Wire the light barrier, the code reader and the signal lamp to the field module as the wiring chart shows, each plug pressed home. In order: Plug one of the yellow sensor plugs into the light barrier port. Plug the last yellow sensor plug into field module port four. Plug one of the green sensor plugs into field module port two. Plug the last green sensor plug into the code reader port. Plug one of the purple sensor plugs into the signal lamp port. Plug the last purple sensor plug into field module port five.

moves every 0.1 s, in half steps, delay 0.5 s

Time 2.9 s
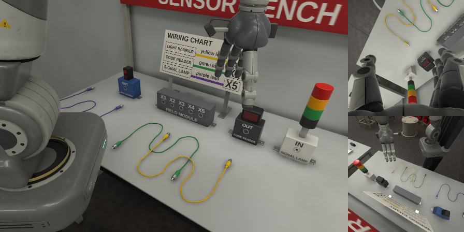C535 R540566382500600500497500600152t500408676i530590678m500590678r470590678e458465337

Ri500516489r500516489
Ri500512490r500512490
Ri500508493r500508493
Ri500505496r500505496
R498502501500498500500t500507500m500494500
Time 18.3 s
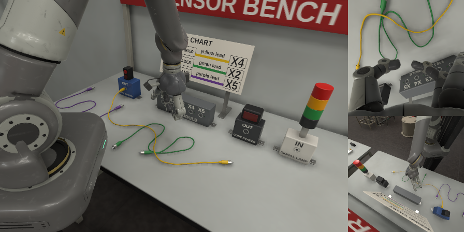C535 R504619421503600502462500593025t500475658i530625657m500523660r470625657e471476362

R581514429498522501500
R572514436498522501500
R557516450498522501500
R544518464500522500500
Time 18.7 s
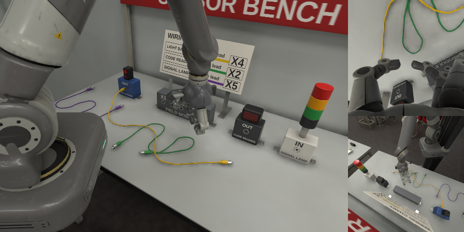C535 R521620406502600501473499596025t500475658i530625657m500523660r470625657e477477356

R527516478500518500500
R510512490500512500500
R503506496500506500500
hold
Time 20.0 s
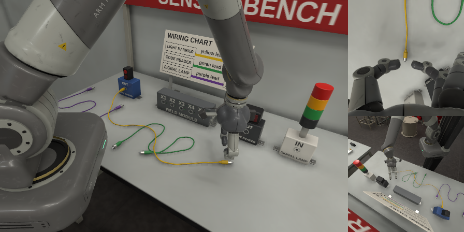C535 R543628386500600500503500600025t500475658i530625657m500523660r470625657e490484349

R499530498
R498526501
R500524500
R500516500
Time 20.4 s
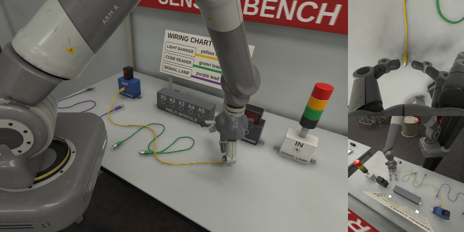C535 R543637387500600500504500600025t500475658i530625657m500523660r470625657e494489352

R499508498
hold
Rm500501500
hold
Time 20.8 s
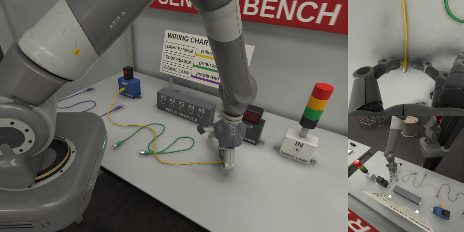C535 R543643387500600500504500600025t500475658i530625657m500523660r470625657e497492355

hold
Rt500505500m500496500
R500502500
hold
Rt500503500m500496500
Rt500503501m500496501
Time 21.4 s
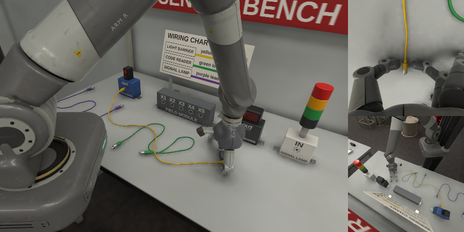C535 R543644386500600500504500600025t500475658i530625657m500523660r470625657e497492355

Rm500496501
Rt500503500m500496500
Rt500501500m500495500
Rt500504497i500498501m500493496r500497502
Rt500509494i500495504m500485491r500493506
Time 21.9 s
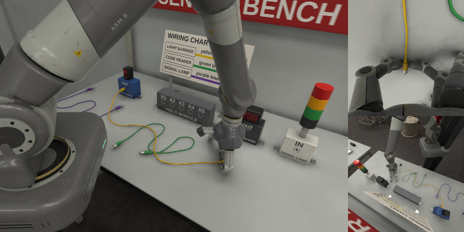C535 R543644386500600500504500600015t500480657i530625657m500518659r470625657e497493355

Rt500513492i500492507m500479486r500493506
Ri500492506m500480488r500492506
R499496498t500513493i500492506m500479488r500492506
R499488498i500492506r500492506
R503476505500500500500i500492506r500492505
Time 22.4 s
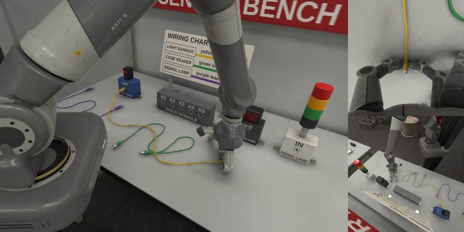C535 R543644386500600500504500600009t500482657i530623658m500514660r470623658e497493355

R509460520502496499500t500513493i500492505r500492505
R509446536509486500500i500492505r500492505
R502438552520474503500i500492505r500492505
R484436564528464505500i500492505r500492505
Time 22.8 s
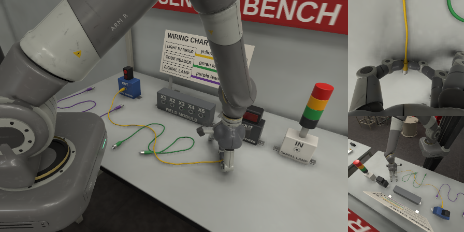C535 R543643387500600500504500600007t500483657i530617663m500513659r470616664e497492354

R456440577533458506500i500492505r500492504
R433454584535454510500i500494503r500491504
R416472584535452513500
R410492581535454517500
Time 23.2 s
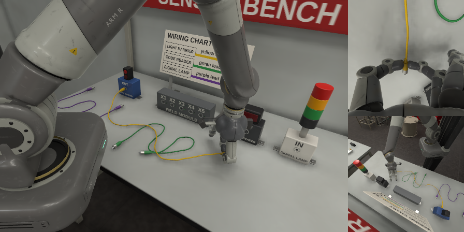C535 R544633393500600505497495600007t500483657i530607670m500513659r470607670e494487349

R409508579534454520500i500498501
R416522575533454523500
R434532570530454524500
R456536560525460525500
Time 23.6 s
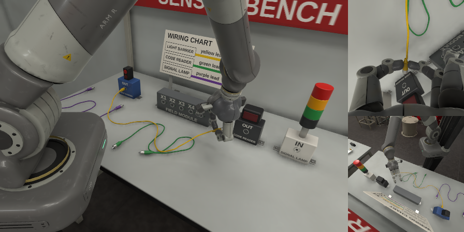C535 R533622410490596527466471589007t500483657i530599675m500513659r470597675e496487337

R478538547519468521500
R495532532514476517500
R502522520509484511500
R503512510504492507500
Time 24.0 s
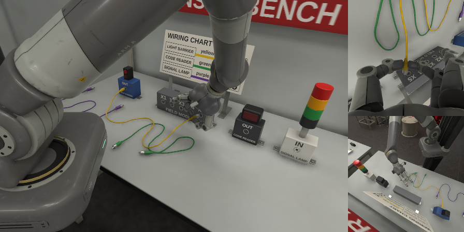C535 R514624427465584541444446563007t500483657i530597676m500513659r470595676e511504332

hold
hold
hold
hold
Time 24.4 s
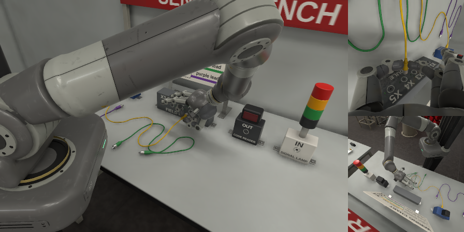C535 R509631436445573540441432543007t500483657i530596676m500513659r470595676e520520335

hold
R508500509
R513502518502498499500
R514502520
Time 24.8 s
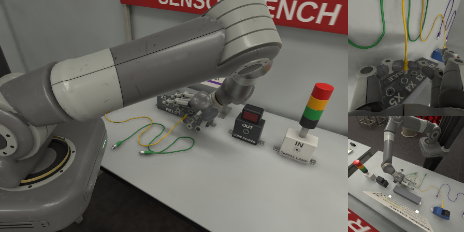C535 R510632437441571540442429540007t500483657i530596676m500513659r470595676e521525336

R512500516
R509500511
R506500510
R508498509
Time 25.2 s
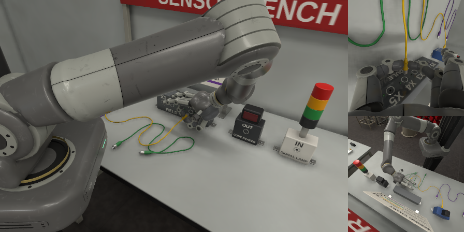C535 R511632439441571540441429539007t500483657i530596676m500513659r470595676e522526338

R507498508
R508498509
R510500513
R512500516
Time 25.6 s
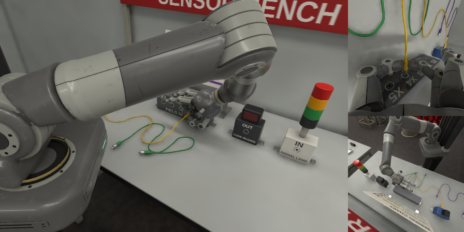C535 R513632443441571540441429539007t500483657i530596676m500513659r470595676e522528340

R512498516
R512498516
hold
R504498503
